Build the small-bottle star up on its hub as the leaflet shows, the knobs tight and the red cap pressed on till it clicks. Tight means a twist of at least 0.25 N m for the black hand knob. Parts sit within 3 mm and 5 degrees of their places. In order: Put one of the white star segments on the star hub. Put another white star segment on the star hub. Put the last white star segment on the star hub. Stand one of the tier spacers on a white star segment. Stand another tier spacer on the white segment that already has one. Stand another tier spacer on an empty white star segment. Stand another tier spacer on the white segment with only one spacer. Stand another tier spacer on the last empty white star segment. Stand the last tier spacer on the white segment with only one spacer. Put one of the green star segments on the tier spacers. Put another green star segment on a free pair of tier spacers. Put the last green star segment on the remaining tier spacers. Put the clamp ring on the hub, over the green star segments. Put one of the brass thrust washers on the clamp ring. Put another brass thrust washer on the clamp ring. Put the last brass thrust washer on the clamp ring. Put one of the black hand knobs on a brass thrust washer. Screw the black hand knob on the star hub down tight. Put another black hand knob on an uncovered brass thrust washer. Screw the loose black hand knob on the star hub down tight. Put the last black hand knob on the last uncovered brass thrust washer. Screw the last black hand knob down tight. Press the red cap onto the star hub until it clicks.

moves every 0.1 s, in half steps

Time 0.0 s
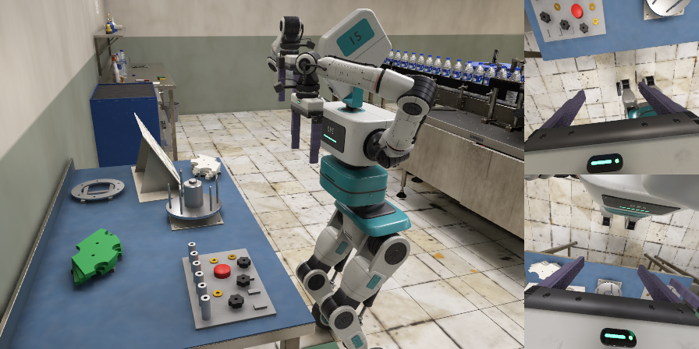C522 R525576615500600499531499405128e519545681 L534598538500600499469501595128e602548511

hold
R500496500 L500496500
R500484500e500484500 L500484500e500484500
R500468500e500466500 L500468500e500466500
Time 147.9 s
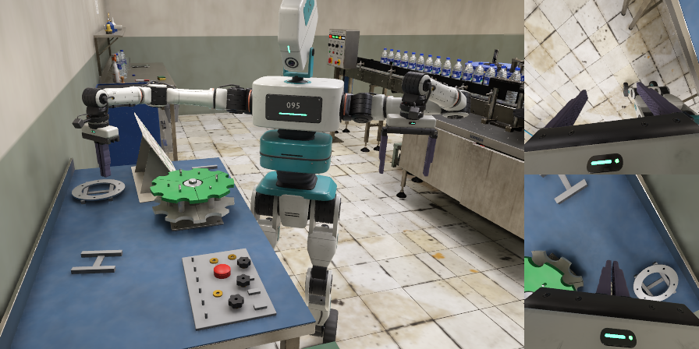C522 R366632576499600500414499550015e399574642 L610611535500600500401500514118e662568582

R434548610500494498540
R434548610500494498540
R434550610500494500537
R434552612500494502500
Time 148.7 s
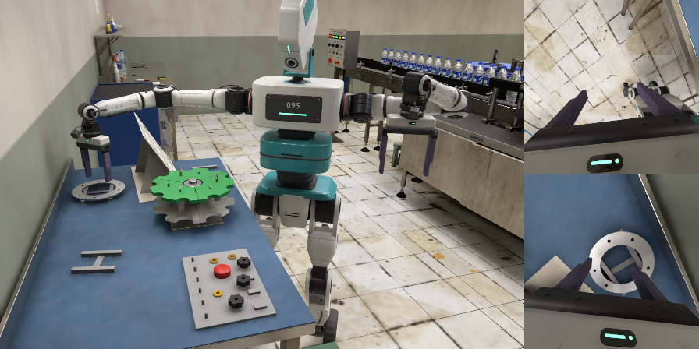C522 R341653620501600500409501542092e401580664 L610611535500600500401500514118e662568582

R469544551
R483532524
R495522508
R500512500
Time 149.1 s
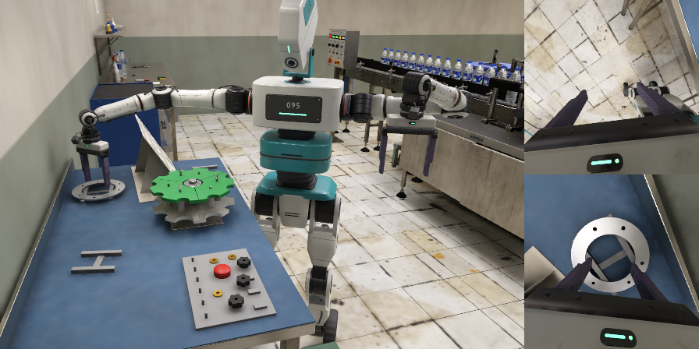C522 R335662630500600500409500540092e401581663 L610611535500600500401500514118e662568582

hold
hold
hold
hold
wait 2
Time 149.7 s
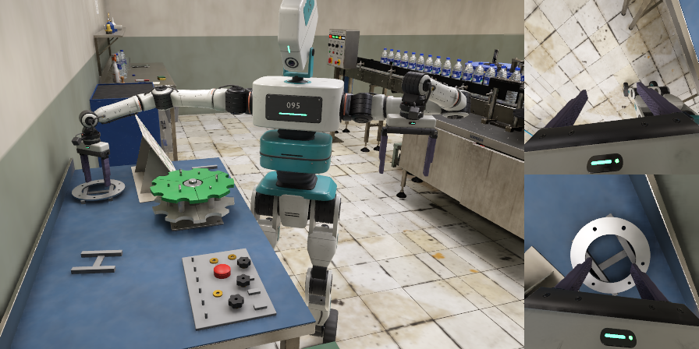C522 R335663630500600500409500541092e401581663 L610611535500600500401500514118e662568582

R502516496
R503534492
R503532494
R500520498
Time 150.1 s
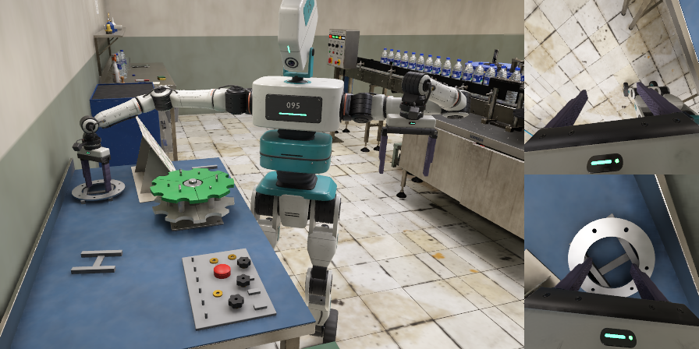C522 R335668629500600500409500541092e401581661 L610611535500600500401500514118e662568582

R500508500500498500500
R500502500500498500519
R500500500500500500500
hold
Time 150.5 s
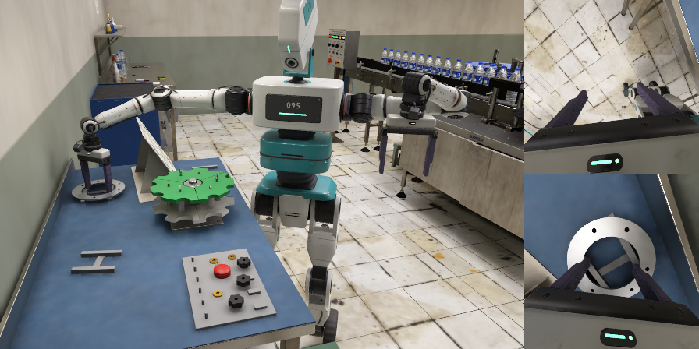C522 R336669629500600500408500540108e401581661 L610611535500600500401500514118e662568582

hold
R500500500
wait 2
R500482500500500500513
R500460500
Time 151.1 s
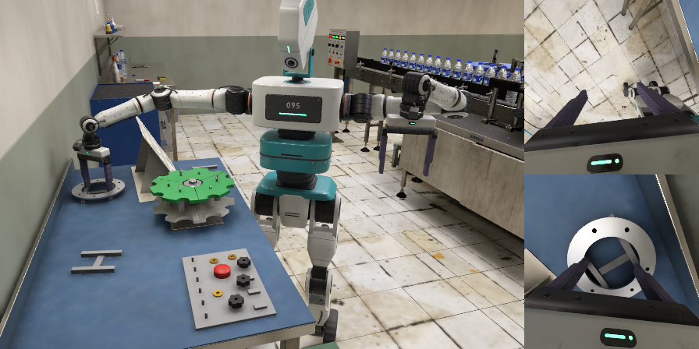C522 R335667629500600500408500540109e401581661 L610611535500600500401500514118e662568582

R500428498
R503406494
R511402469500504500500
R522410440500506500500
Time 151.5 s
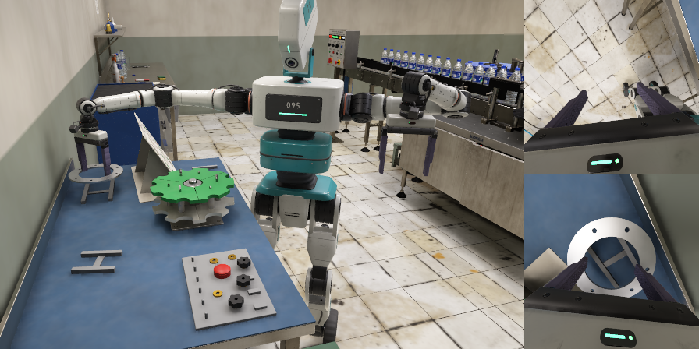C522 R336650626500600500409500541112e401580664 L610611535500600500401500514118e662568582

R533424411500508500500
R543438396500512500500
R554450391500514498500
R562458392500514498500e495484451 Le498500500
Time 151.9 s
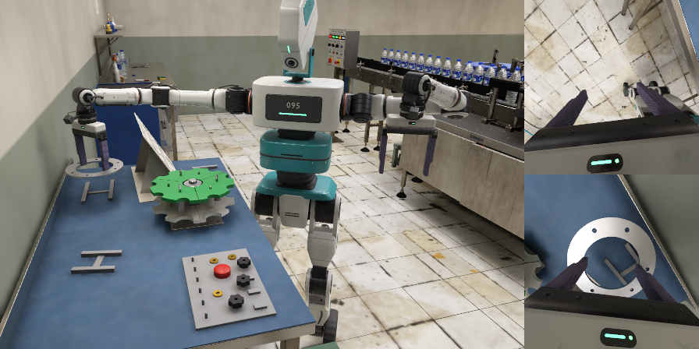C522 R347635602500600500413500550112e400578656 L610611535500600500401500514118e662568582

R569464395500514500500e499482456
R579464402500514500500e500486462
R590470411500514500500e500490464
R597474420498514500500e501488472
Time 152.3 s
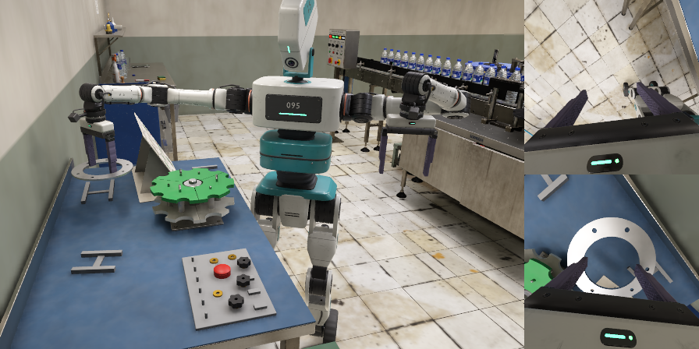C522 R362629584499600501419499558112e399575647 L610611535500600500401500514118e662568582

R608476433498514498500
R616478446498512498500
R623482460500512498500
R627486477500514498500
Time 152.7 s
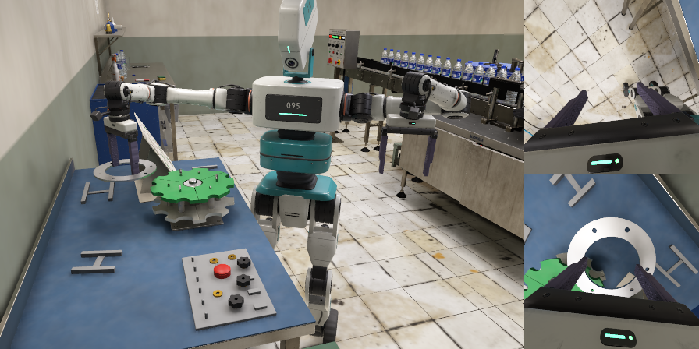C522 R390624570500600500426499567112e399573643 L610611535500600500401500514118e662568582

R630490491498514498500
R630494505500514498500
R629496517500514498500
R628500527500514498500e500494502
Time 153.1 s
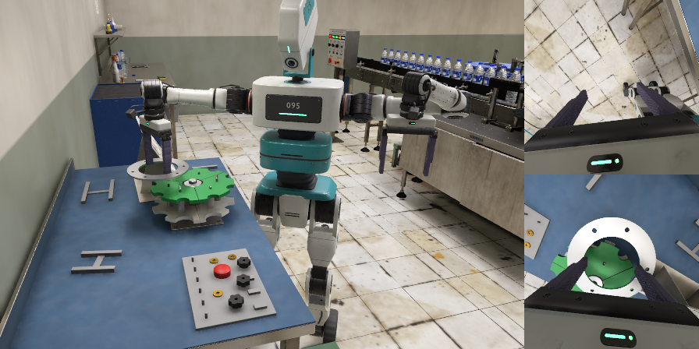C522 R418623572499600500434499575112e400573642 L610611535500600500401500514118e662568582

R621504533500514498500e500490498
R609508535500512498500
R585512531500508496500
R558516524500504496500
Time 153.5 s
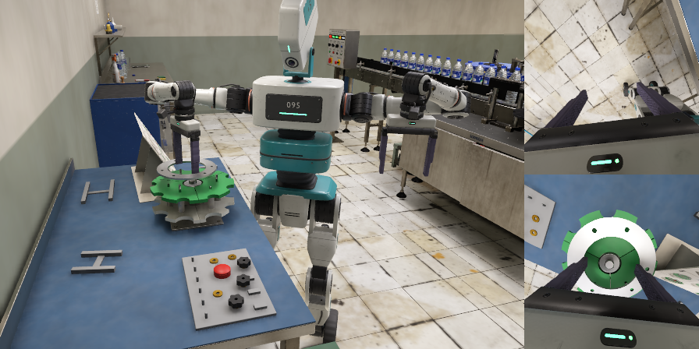C522 R439626578499600500440500580112e400572641 L610611535500600500401500514118e662568582

R531518513
R512514503
R502508500
hold
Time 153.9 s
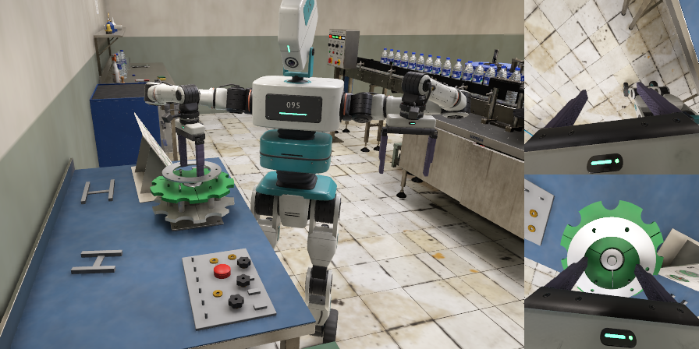C522 R441629579500600500440500580112e400572641 L610611535500600500401500514118e662568582

hold
hold
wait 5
R500510500
R500520502500500502500
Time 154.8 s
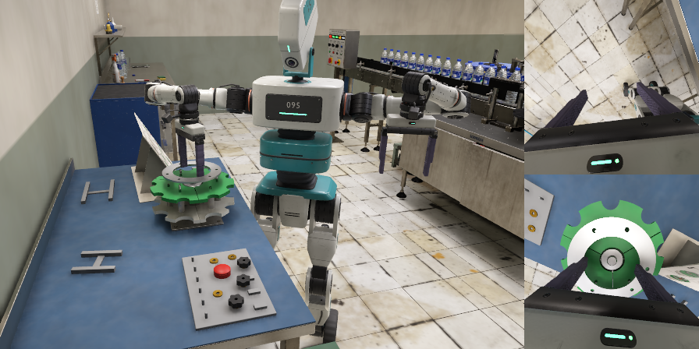C522 R441630579500600500440500580112e400573641 L610611535500600500401500514118e662568582

R502522502
R500518500
R500516500
R500516500
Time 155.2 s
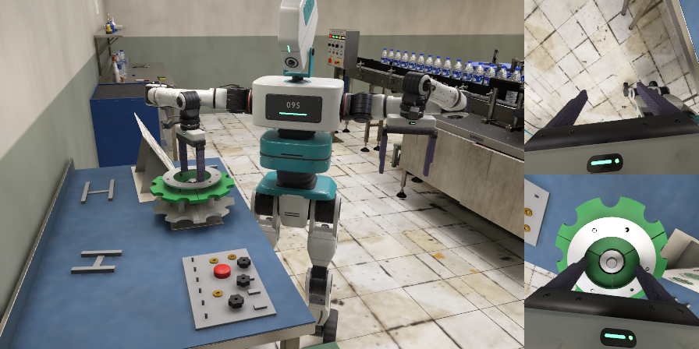C522 R441634579499600500440500580112e400574641 L610611535500600500401500514118e662568582

R500516500
R500516500
R500514500
R500512500
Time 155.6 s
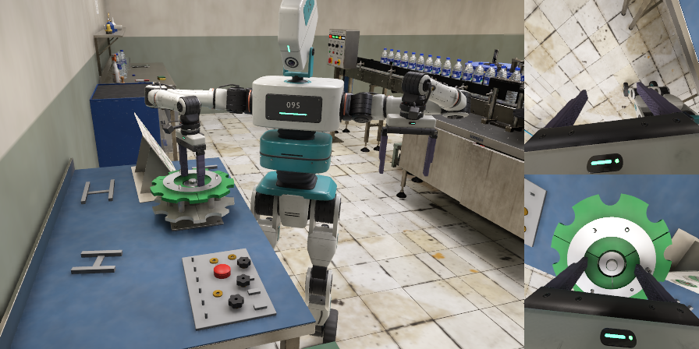C522 R441638579499600500440500580112e399575641 L610611535500600500401500514118e662568582

hold
hold
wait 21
R500498500500500500490
R500498500500500500490
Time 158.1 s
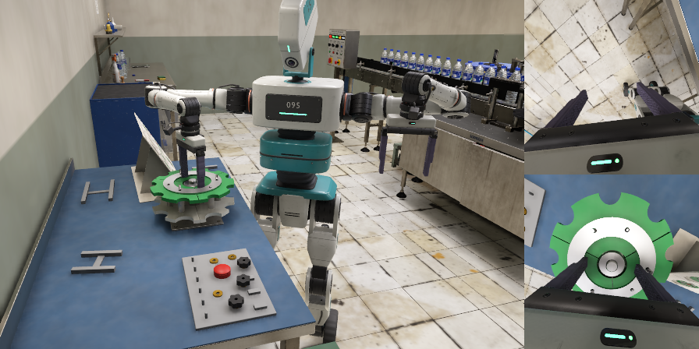C522 R441639579500600500440500580112e399575641 L610611535500600500401500514118e662568582

R500498500500500500490
R500500502500500500492
hold
hold
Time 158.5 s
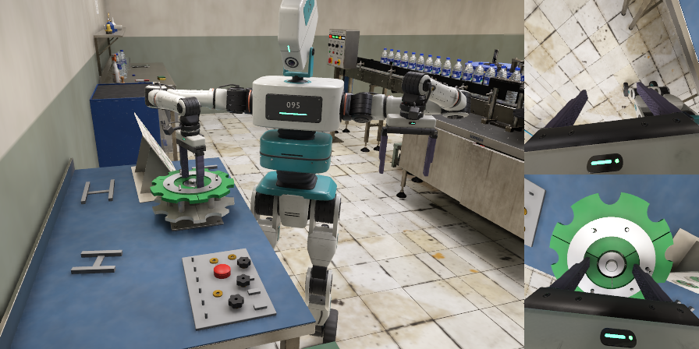C522 R441639580500600500440500580098e399575642 L610611535500600500401500514118e662568582

R500500500
hold
R500494500
R500474500
R500456500
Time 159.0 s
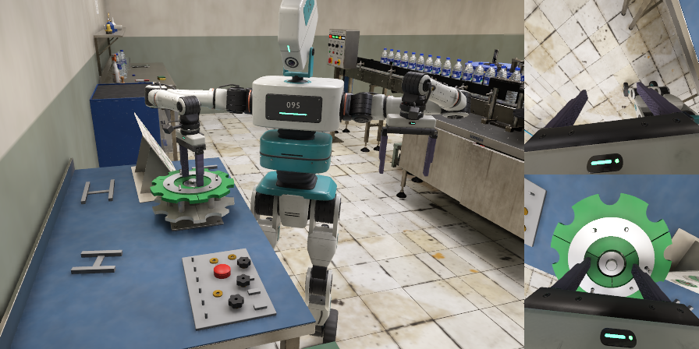C522 R441638580500600500440500580098e399575642 L610611535500600500401500514118e662568582

R500450498
R500454500
R500468500
R500482500
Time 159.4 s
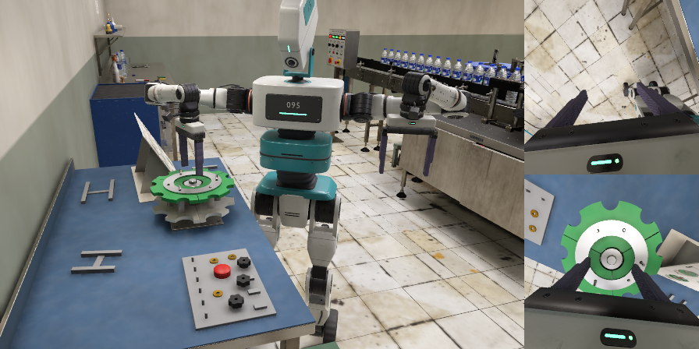C522 R441627580500600500440500580098e400573641 L610611535500600500401500514118e662568582

hold
hold
hold
B500500497
